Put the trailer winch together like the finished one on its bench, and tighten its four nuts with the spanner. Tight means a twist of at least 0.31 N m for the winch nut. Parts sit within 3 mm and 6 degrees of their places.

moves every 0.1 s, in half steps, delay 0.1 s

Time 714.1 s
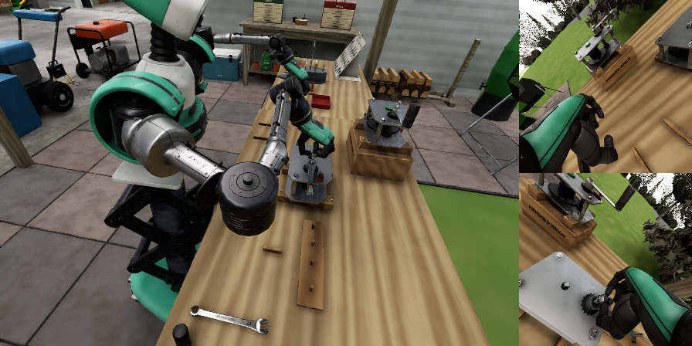C538 R540611403500600500600500490006t517531607i518562608m506544567r490542560l478541554e494577323 L540608515500600500407500536021t517478607i517428608m506456574r490460566l478461559e438566552

R500508500
hold
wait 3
R498500500
R498502500
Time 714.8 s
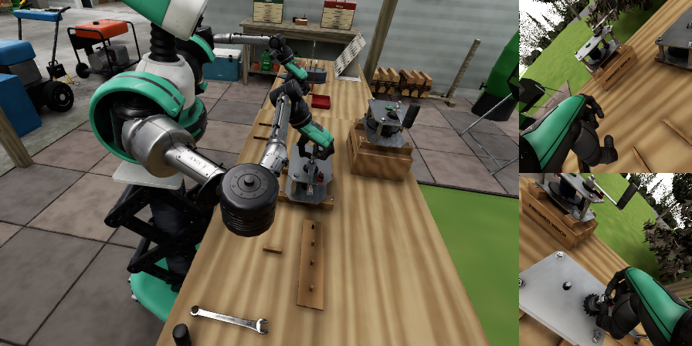C538 R541612403500600500600500490006t517531607i518562608m506544567r490542560l478541554e494578324 L540608515500600500407500536021t517478607i517428608m506456574r490460566l478461559e438566552

R500504500e498494500
R500506500
R500506500
R498508500
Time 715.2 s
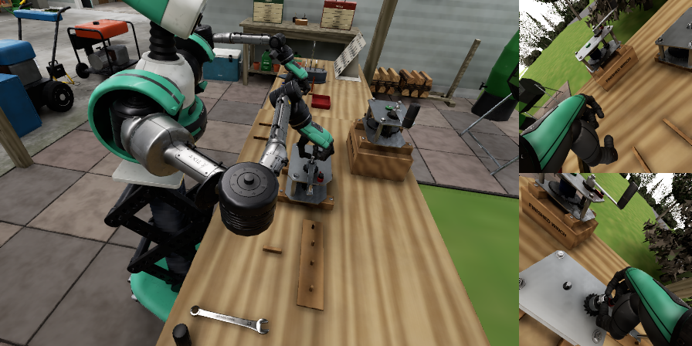C538 R541613403500600500600500490006t517531607i518562608m506544567r490542560l478541554e494577324 L540608515500600500407500536021t517478607i517428608m506456574r490460566l478461559e438566552

R500504500
R500504500
R500506500
R500498500
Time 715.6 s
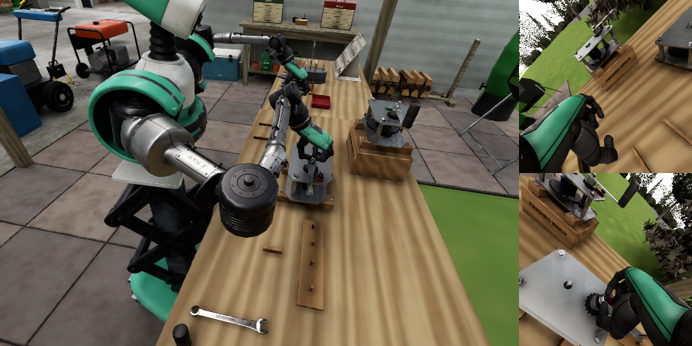C538 R541614403500600500600500490006t517531607i518561608m506544567r490542560l478541554e494578324 L540608515500600500407500536021t517478607i517428608m506456574r490460566l478461559e438566552

R500496500
hold
hold
hold
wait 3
